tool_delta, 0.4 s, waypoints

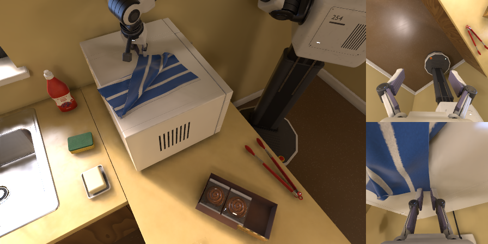R -134 545 661, 4 94 34, -99 0 11, 18. L 770 444 276, 0 100 0, -96 0 27, 96. Camera 844, 3 84 55, 100 -4 0

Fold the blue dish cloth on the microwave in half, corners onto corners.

R502495505500501500486 L502503500500500500500
